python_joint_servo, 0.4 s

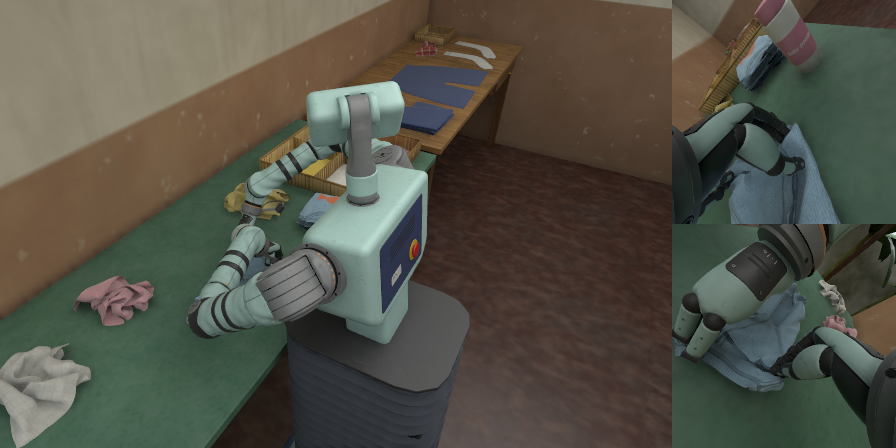R joints 73 56 -87 93 121 -44 -37, 474 -133 45, 0 -4 -100, 8 100 -4, 0, tips 10 42 104, 17 37 103, 2 43 106. L joints 54 12 -63 88 72 -68 7, 378 -132 15, 0 0 -100, -9 100 0, 33, tips 13 -15 105, 18 -61 106, 3 -61 105. Torso joints 251. Base. Camera -301 764 1016, 37 -71 -60, -88 -48 2
right.servo_j([1.280, 0.977, -1.521, 1.627, 2.105, -0.768, -0.653])
right.gripper.move(0.000)
right.move_thumb(0.010, 0.042, 0.104)
right.move_index(0.017, 0.037, 0.103)
right.move_middle(0.002, 0.043, 0.106)
left.servo_j([0.934, 0.215, -1.098, 1.530, 1.257, -1.189, 0.130])
left.gripper.move(0.033)
left.move_thumb(0.013, -0.015, 0.105)
left.move_index(0.018, -0.061, 0.106)
left.move_middle(0.003, -0.061, 0.105)
torso.move(0.251)
base.move(0.000, 0.000, 0.000)

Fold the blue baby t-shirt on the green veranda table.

right.servo_j([1.280, 0.978, -1.520, 1.625, 2.107, -0.770, -0.654])
right.move_thumb(0.017, 0.069, 0.088)
right.move_index(0.015, 0.021, 0.094)
right.move_middle(0.004, 0.032, 0.100)
left.servo_j([0.929, 0.213, -1.099, 1.525, 1.253, -1.180, 0.121])
left.gripper.move(0.019)
left.move_thumb(0.013, -0.022, 0.105)
left.move_index(0.018, -0.051, 0.106)
left.move_middle(0.003, -0.053, 0.105)
